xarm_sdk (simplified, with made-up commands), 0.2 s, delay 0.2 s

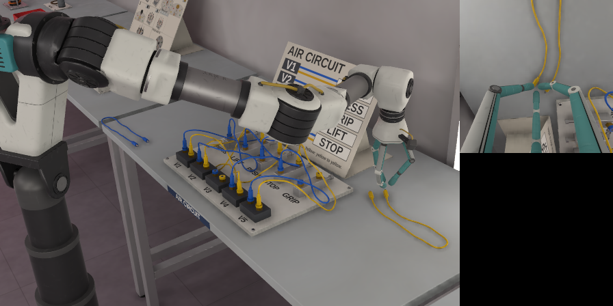R 554 -642 42, 13 5 -99, -34 94 1, 10, tips 0 -12 199, 9 5 198, -9 5 198. Base. Camera -827 -933 902, 77 42 -48, 44 -90 -7
arm.set_servo_cartesian([554.4, -642.4, 41.9, 179.6, 7.9, -160.3])
arm.set_gripper_position(47)
arm.move_thumb(0.0, -12.3, 198.9)
arm.move_index(9.4, 5.3, 198.5)
arm.move_middle(-9.3, 5.2, 198.3)
base.move(0.0, 0.0, 0.0)

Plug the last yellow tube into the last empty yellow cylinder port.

arm.set_servo_cartesian([555.7, -641.9, 5.1, 180.1, 8.0, -160.7])
arm.set_gripper_position(77)
arm.move_thumb(0.0, -14.4, 199.6)
arm.move_index(12.6, 7.4, 199.4)
arm.move_middle(-12.2, 7.1, 199.3)
base.move(0.0, -0.1, 0.0)
